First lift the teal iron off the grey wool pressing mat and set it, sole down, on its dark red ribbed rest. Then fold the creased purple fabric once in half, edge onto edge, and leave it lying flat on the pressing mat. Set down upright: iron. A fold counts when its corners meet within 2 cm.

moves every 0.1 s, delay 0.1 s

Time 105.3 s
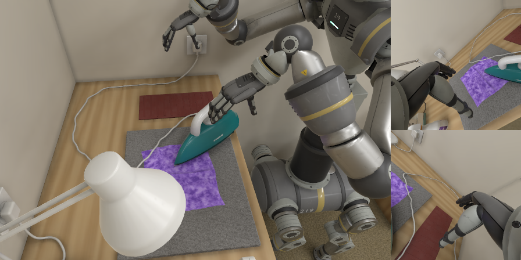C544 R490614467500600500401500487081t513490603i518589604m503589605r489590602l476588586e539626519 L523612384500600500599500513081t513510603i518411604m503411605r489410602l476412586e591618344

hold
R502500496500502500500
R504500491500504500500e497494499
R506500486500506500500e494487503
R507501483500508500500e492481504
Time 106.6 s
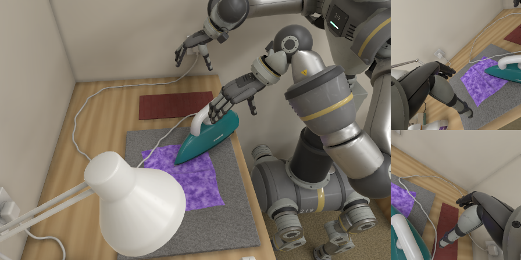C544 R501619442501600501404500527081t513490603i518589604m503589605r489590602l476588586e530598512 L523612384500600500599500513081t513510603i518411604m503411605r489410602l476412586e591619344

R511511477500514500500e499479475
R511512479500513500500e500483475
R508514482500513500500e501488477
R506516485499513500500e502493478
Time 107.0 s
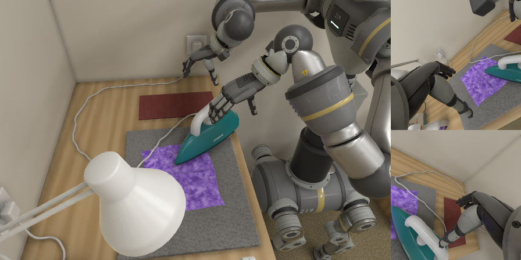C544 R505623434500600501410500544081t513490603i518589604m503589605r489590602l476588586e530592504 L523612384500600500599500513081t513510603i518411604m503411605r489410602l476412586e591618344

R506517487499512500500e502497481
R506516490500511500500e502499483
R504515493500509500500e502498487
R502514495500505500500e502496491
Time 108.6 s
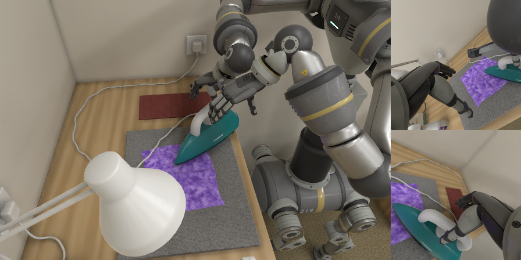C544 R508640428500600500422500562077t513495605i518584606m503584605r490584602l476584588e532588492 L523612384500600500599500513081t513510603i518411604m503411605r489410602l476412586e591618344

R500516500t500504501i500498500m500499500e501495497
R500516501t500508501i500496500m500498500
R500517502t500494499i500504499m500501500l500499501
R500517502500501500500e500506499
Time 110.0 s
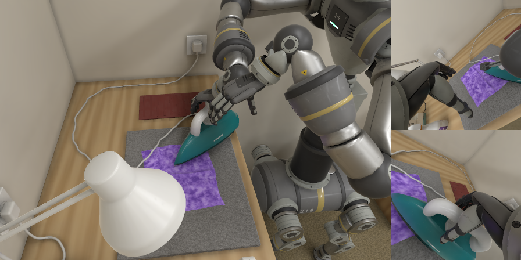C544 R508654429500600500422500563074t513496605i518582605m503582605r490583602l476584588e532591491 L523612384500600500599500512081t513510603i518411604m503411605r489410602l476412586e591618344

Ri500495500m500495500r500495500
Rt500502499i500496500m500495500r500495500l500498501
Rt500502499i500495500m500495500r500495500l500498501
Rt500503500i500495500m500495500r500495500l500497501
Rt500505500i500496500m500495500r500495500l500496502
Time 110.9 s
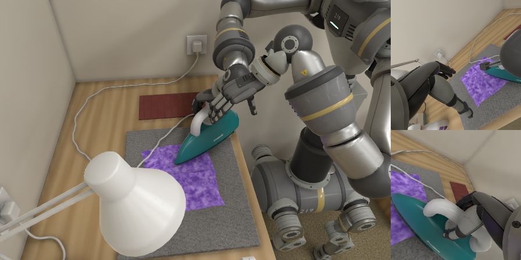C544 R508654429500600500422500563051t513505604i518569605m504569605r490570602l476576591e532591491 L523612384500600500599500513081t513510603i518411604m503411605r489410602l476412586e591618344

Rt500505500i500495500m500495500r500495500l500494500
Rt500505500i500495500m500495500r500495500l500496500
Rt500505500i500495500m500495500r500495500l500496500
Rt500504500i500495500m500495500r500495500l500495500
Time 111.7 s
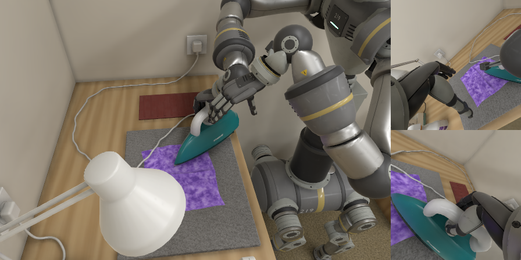C544 R508654429500600500422500563025t513517605i517555606m504556605r490556602l477562592e532591491 L523612384500600500599500512081t513510603i518411604m503411605r489410602l476412586e591618344

Rt500505500i500494500m500495500r500495500l500495500
Rt500505500i500494500m500495500r500495500l500495500
Rt500505500i500494500m500495500r500495500l500495500
Rt500501500i500494500m500495500r500495500l500494500
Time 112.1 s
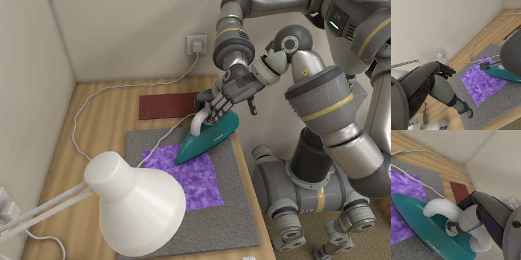C544 R508654429500600500422500563015t513522605i517549606m504550605r490551602l477556592e532591491 L523612384500600500599500512081t513510603i518411604m503411605r489410602l476412586e591618344

Ri500495500m500495500r500495500l500494500
Rt500502500i500496499r500494500l500494500
Rt501516496i499489496m500498498r500493500l501493500
Rt503529489i499484493m500496496
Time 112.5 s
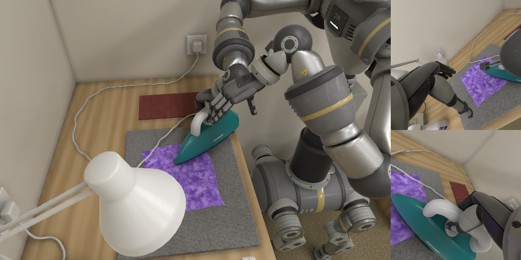C544 R508654429500600500422500563011t513521605i518546607m504544605r490543603l476549592e532591491 L523612384500600500599500512081t513510603i518411604m503411605r489410602l476412586e591618344

Rt504535484i498481491m500494496l502496499
Rt503531486m500496498r501495497l502494498
Rt502528487
Rt502527488
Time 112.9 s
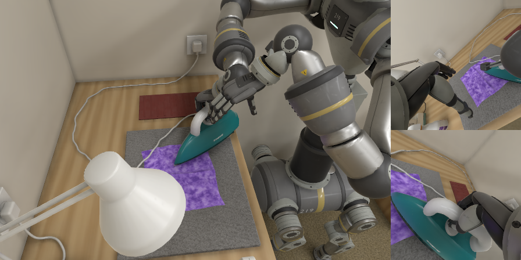C544 R508654429500600500422500562001t514528603i519544605m504539601r490540602l477548593e532592491 L523612384500600500599500512081t513510603i518411604m503411605r489410602l476412586e591618344

Rr501498499
hold
hold
R500497500
R500496500
Rr500499499l503495498
R500496500
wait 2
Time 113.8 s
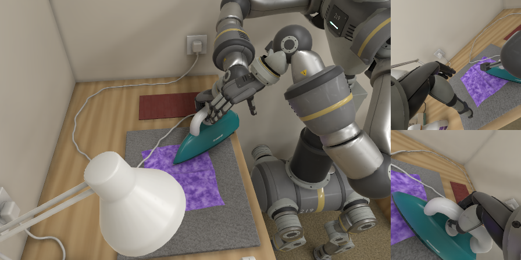C544 R508654429500600500422500562001t514527603i519544605m504538601r490539601l477547592e532591491 L523612384500600500599500512081t513510603i518411604m503411605r489410602l476412586e591618344

R501494500
R501492500
R501489501
R501486501i497481491r499500500l503496498
R500484500
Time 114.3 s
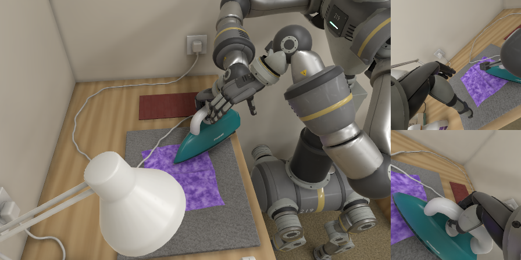C544 R508653429500600500422500563001t514527603i519544606m504538601r490539601l477547592e532591491 L523612383500600500599500512081t513510603i518411604m503411605r489410602l476412586e591618344

R500483500
R501477500r501499500l503497499
R502475501
R501475500e500485501
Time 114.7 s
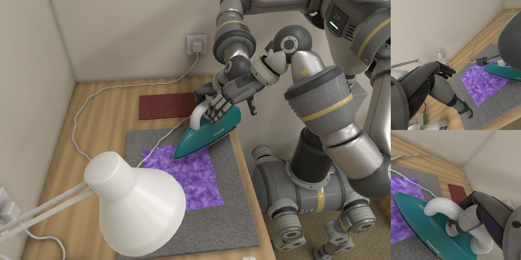C544 R508645429500600500422500563001t514528603i518544606m504538601r490539601l477547592e532586492 L523612383500600500599500512081t513510603i518411604m503411605r489410602l476412586e591618344

R501476499e501479499
R500473499t501527489r500498499l502497499e503474499
R500473501
R500475501e502483501
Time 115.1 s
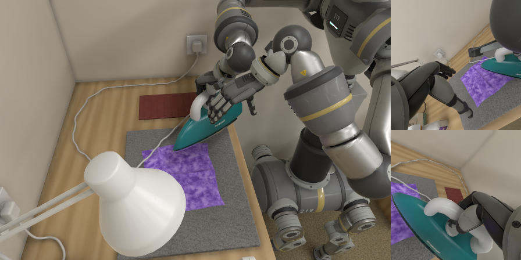C544 R508637429500600500422500563001t514528603i518544606m504538601r490539602l478548592e532580492 L523612383500600500599500512081t513510603i518411604m503411605r489410602l476412586e591618344

R500479501
R499482499e502487500
R500486499e502487499
R501490500
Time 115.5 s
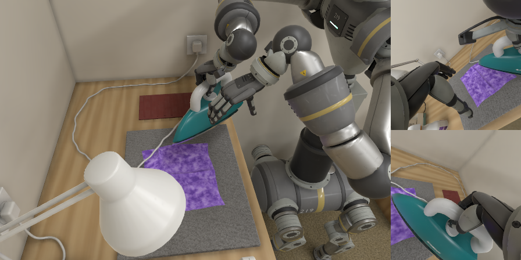C544 R508629429500600500422500563001t513527603i518544605m504538601r490539601l477548592e533574492 L522612383500600500599500513081t513510603i518411604m503411605r489410602l476412586e591618344

hold
hold
hold
Rt503527489l501497498
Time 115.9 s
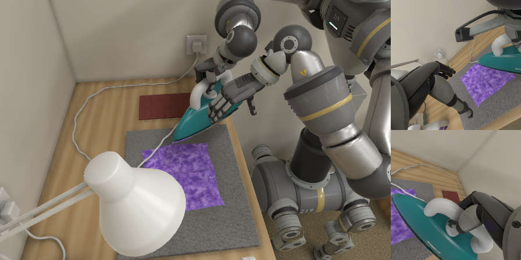C544 R508628429500600500422500563001t513527603i518544605m504538601r490539601l478548592e533572492 L523612384500600500599500512081t513510603i518411604m503411605r489410602l476412586e591619344

hold
R501497500
R501498500
hold
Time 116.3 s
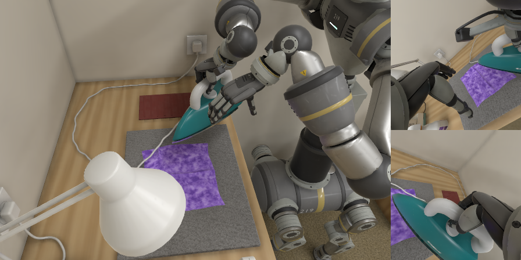C544 R508628429500600500422500563001t513527603i518544606m504538601r490539601l477548591e533572492 L523612384500600500599500512081t513510603i518411604m503411605r489410602l476412586e591619344

hold
hold
hold
hold
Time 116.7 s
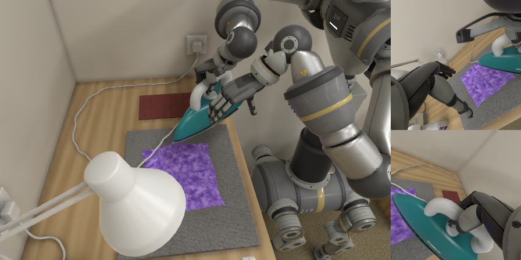C544 R508628429500600500422500563001t513527603i518544606m504538601r490539601l477548591e533573492 L523612384500600500599500512081t513510603i518411604m503411605r489410602l476412586e591619344

R501493502l500498499
R501489504
R501486506500501500500e502489504
R500486507500503500500e503485504
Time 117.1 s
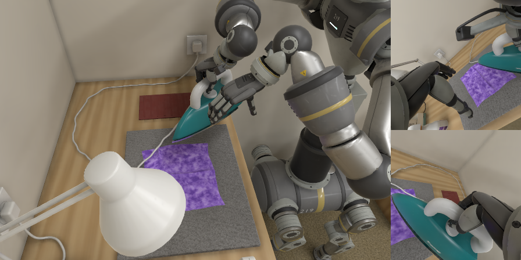C544 R508627429500600500422500563001t513527603i518544606m504538601r490539601l477548591e533572493 L523612383500600500599500512081t513510603i518411604m503411605r489410602l476412586e591619344

R499486509500505499500e503483504
R498486512500506499500
R497484514500507500500e502488508
R498484516500507500500e504484508
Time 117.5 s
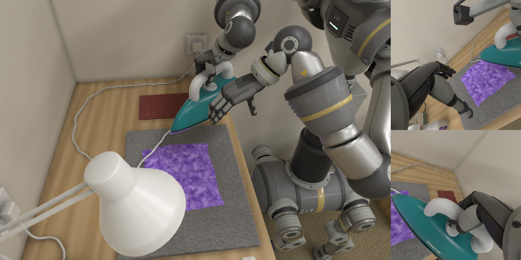C544 R507622434501600500427500568001t513527603i518544606m504538601r490539601l477548591e534565496 L522612383500600500599500513081t513510603i518411604m503411605r489410602l476412586e591619344

R499484518501507500500e505481509
R497485521501508500500
R495487523500509499500e501490515
R494488524500509499500e504486515 Le499501500
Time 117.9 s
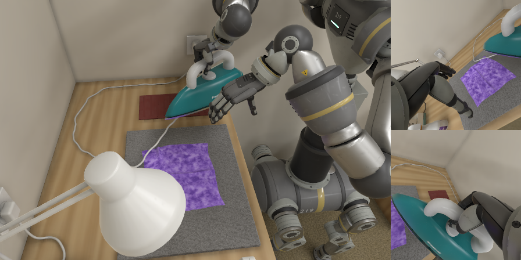C544 R506618441500600500434500575001t513528603i518544606m504538601r490539601l477548591e535561500 L523612383500600500599500512081t513510603i518411604m503411605r489410602l476412586e592618344

R495488525500509500500e506483514
R495486526500509500500 Le502498500
R495492528500509500500e502495518
R491497528501510499500 Le497503499
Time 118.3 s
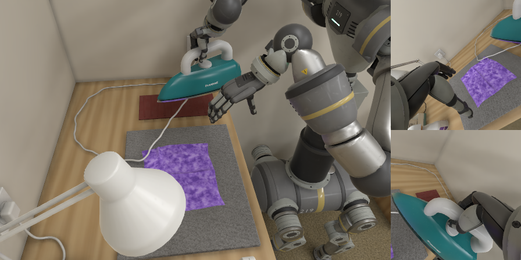C544 R503614453500600500447500585001t513528603i518544606m504538601r490539601l477548591e536556509 L524612384500600500599500512081t513510603i518411604m503411605r489410602l476412586e592618344

R490495527500510500500e506487513
R494498526500509500500e506487511
R493494524500509501500t503528487i498482491l500500501
R493501525500510499500
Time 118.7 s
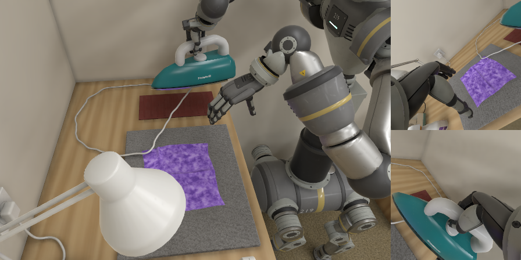C544 R499614464500600500458500591001t513528603i518544606m504538601r490539601l477548591e537553514 L522612384500600500599500513081t513510603i518411604m503410605r489410602l476412586e591618344

R490504523500509499500
R489504521500509500500t503526488r501497498l501497499e500503509
R492505518501509500500
R493506516500508500500
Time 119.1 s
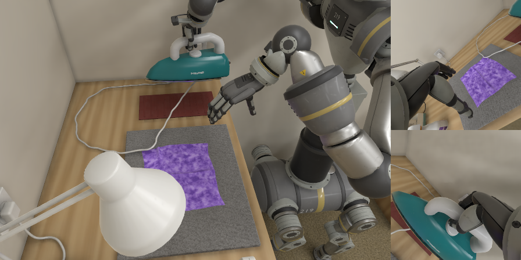C544 R494617474501600500471500596000t513529602i517544605m504538601r490540602l476549592e537555519 L522612384500600500599500513081t513510603i518411604m503410605r489410602l476412586e592618344

R493509513500508500500
R493509510500507500500r500499499
R494509507500506500500
R495509505500504500500
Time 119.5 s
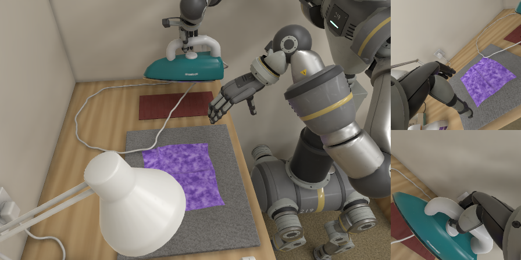C544 R491623480501600500484500599000t513529602i517544605m504538601r490539601l477549592e535560521 L522612384500600500599500512081t513510603i518411604m503410605r489410602l476412586e592618344

R495509503
R496509502
R497507501
R497505500e499502497
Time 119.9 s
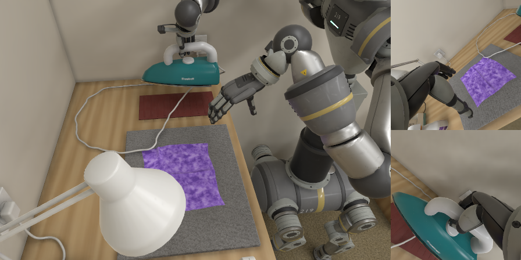C544 R488629481501600500487500599000t513529602i517544605m504538601r490539600l477549592e534563520 L523612384500600500599500512081t513510603i518411604m503410605r489410602l476412586e592618344

R499501500
hold
Rt502525489i499482492r500499500
hold
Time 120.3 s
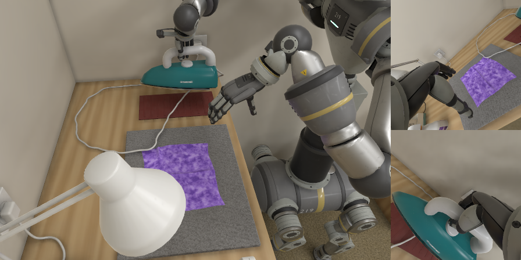C544 R488631482501600500486500599000t513529602i517544605m504538601r490539601l477549592e534564520 L523612384500600500599500512081t513510603i518411604m503410605r489410602l476412586e592618344

hold
hold
R501495499
hold
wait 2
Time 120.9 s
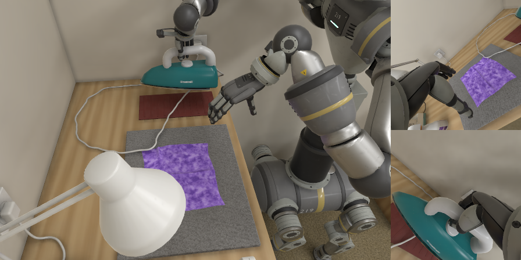C544 R488631481501600500486500599000t513529602i517545605m504538601r490540601l477549592e534564519 L523612384500600500599500512081t513510603i518411604m503410605r489410602l476412586e592618344

R498493499500501501500
R496490498500501502500
R496488498500502503500
R495488498500502504500
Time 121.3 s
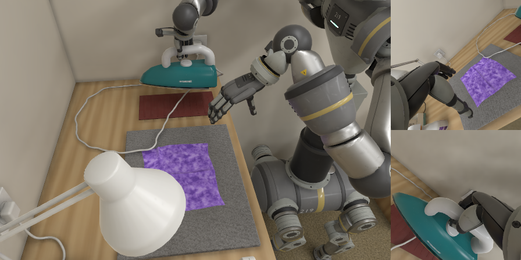C544 R486630481499600500487500599000t513529602i517545606m504538601r490540601l477549592e534563519 L523612384500600500599500513081t513510603i518411604m503410605r489410602l476412586e592618344

R494487497499502504500
R493486496499502504500
R492484496500502504500
R492483495500503505500
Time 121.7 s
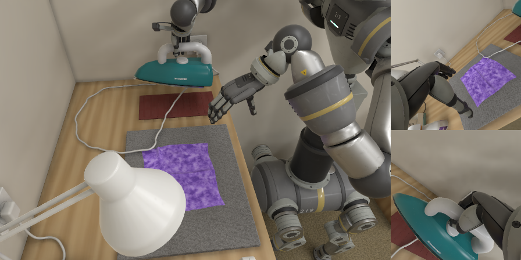C544 R483626480493600500490500600000t513529602i517545606m504538601r490540601l477549592e534562517 L523612384500600500599500513081t513510603i518411604m503410605r489410602l476412586e592618344

R491482494500503506500
R490482494500503506500
R490481493500503505500
R491480493500503506500
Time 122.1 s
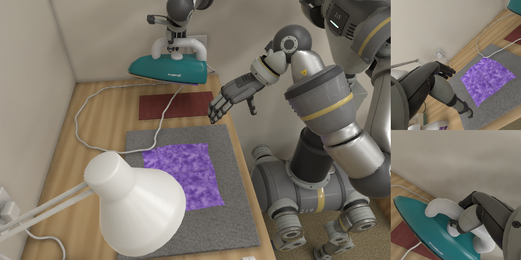C544 R479620477486599500495499600000t512530602i517545606m504538601r490540601l477549591e534561514 L523612384500600500599500513081t513510603i518411604m503410605r489410602l476412586e592618344

R491480493500503506500e502493488
R490481493500503506500 Le498502500
R490481492500503506500e502495486
R490482492500503505500 Le499501500
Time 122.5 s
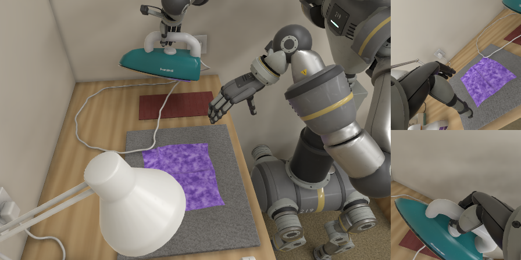C544 R473613474477597501500499600000t511530602i517545606m504538601r490539601l477548591e535559507 L523612384500600500599500513081t513510603i518411604m503410605r489410602l476412586e592618344

R491479492499503506500t505524490i499480491l500497499
R493482492500502505500
R491480493500502505500
R493482493500502505500
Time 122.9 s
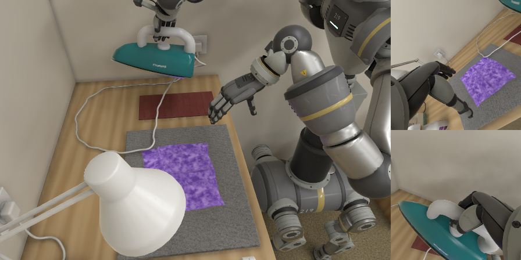C544 R469607471470595502504499600000t511530602i517546606m504538601r490539601l477547591e535559503 L523612384500600500599500513081t513510603i518411604m503410605r489410602l476412586e591618344

R494484493500502505500e503497485
R494485493500502504500t506524490i499479490r500499500l499499500 Le500500500
R497487494500502503500e502499487
R496492495500501502500
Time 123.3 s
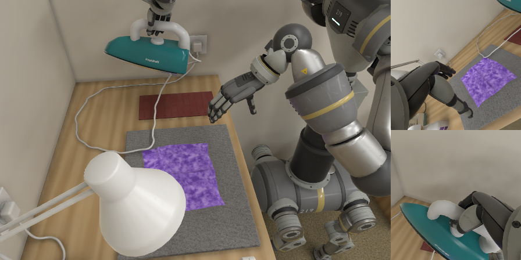C544 R465601467464593503507500600000t512530602i517545606m504538601r490538601l476547591e536559495 L523612384500600500599500512081t513510603i518411604m503410605r489410602l476412586e592618344

R497488498i498481491r500499499l499498500
hold
R503495500
Rl501497500
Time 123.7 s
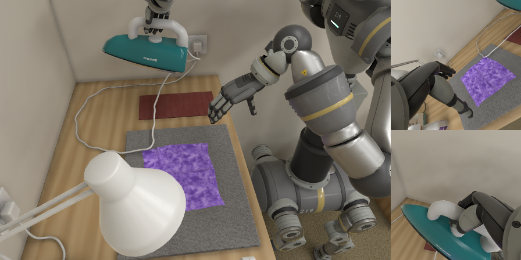C544 R464599466463593503508500600000t512530602i519545605m504538601r490537600l475546591e537558494 L523612384500600500599500512081t513510603i518411604m503410605r489410602l476412586e592618344

hold
hold
Rl502497499
hold
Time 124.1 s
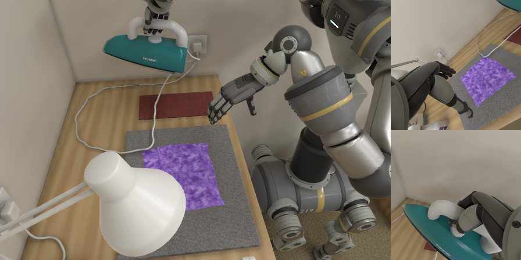C544 R464599466463593503508500600000t513530602i519545605m504538601r490537600l475545591e537558494 L523612384500600500599500512081t513510603i518411604m503410605r489410602l476412586e592618344

hold
hold
R504495504500502500500
R506494508500503499500
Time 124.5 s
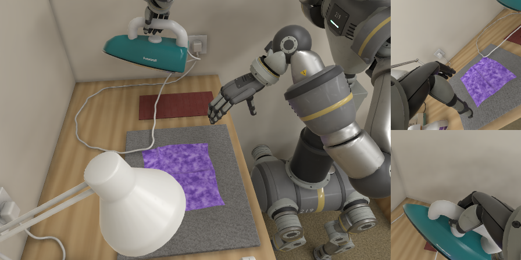C544 R464600466463593503508500600000t513530602i519545605m504538601r490537600l476544591e537558495 L523612384500600500599500513081t513510603i518411604m503410605r489410602l476412586e592618344

R507494510499504499500
R508493512499504499500
R509492512499505498500t503524490l503498499
R510492513499505497500
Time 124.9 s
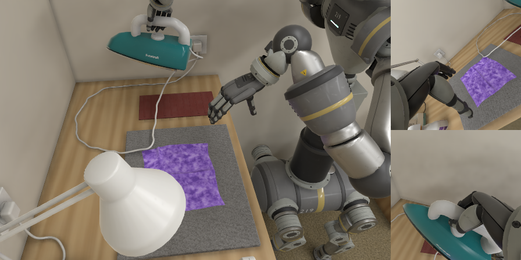C544 R466599470464593504513500599000t513530602i519545605m504538601r490537600l476544591e536557498 L523612384500600500599500512081t513510603i518411604m503410605r489410602l476412586e592618344

R512493514500506497500e502492512
R513493516500506498500
R513493516499507497500i497481491l501499500
R514490516499507497500
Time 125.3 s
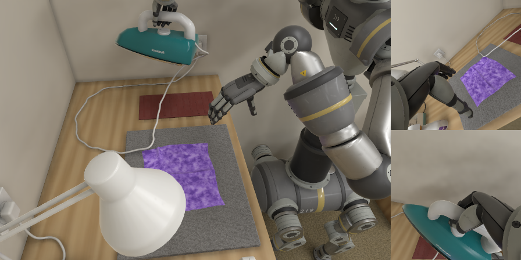C544 R471598478469595507523500597000t513529603i519545605m504538601r490537600l477544591e537554506 L522612383500600500599500512081t513510603i518411604m503410605r489410602l476412586e591619344

R517492515499507497500
R517493514499507497500
R517494514499507496500e505490514
R517494514499507497500e508485512
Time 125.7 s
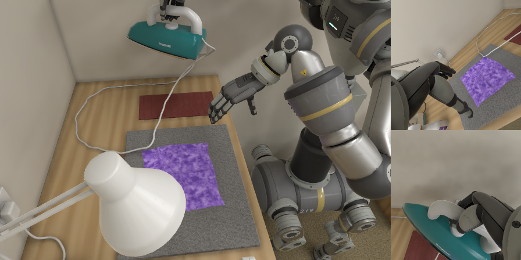C544 R477596484474596508533501594000t513529603i518545605m504538601r490537600l476545591e538551513 L523612384500600500599500512081t513510603i518411604m503410605r489410602l476412586e591618344

R520494514499507497500e509484510
R520496513499507496500e509486510 Le498503500
R516496511499506496500e509485509
R518494509499506498500e510484507
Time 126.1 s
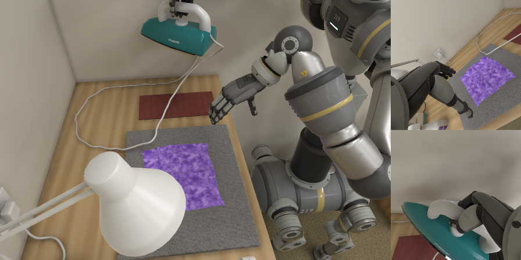C544 R484596491480597510543500590000t513529603i518545605m504538601r490537600l477545591e542545517 L522612383500600500599500513081t513510603i518411604m503410605r489410602l476412586e591618344

R522495508
R519496508t504524490l502497499
R515496507e508491513
R515495506e509490508
